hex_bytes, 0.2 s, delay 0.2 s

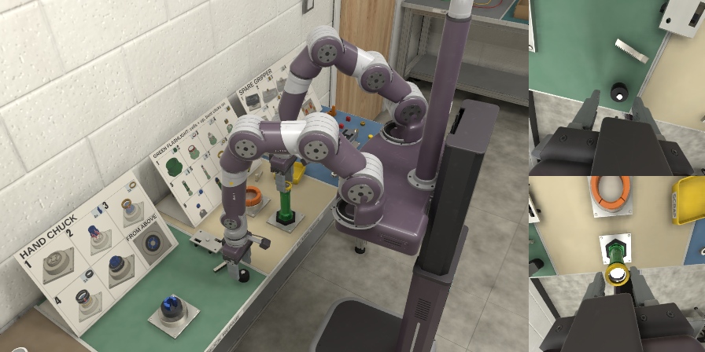R 17 1048 1206, 1 100 0, 48 0 88, 47. L -129 1164 954, 1 100 0, 48 0 88, 60. Base. Camera 1221, -3 64 76, 100 5 0

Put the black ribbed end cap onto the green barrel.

8018037DD8008008007F68008008008008008005DB800800800
